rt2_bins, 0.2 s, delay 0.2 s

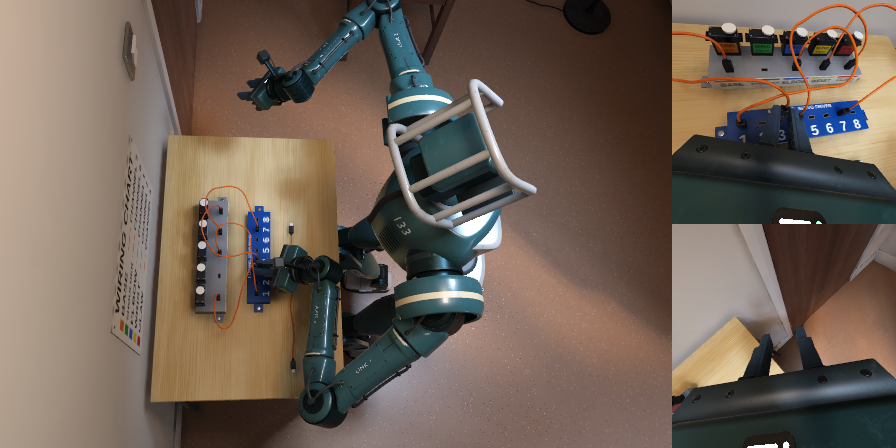R 436 -411 166, 58 -40 -71, -56 -83 1, 34. L 403 43 64, 72 -24 -65, -32 -95 0, 12. Base. Camera 423 465 1505, -14 -35 -93, -99 5 13

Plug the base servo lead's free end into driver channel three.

0 128 128 128 128 128 128 177 127 128 128 128 128 136 255 128 128 128
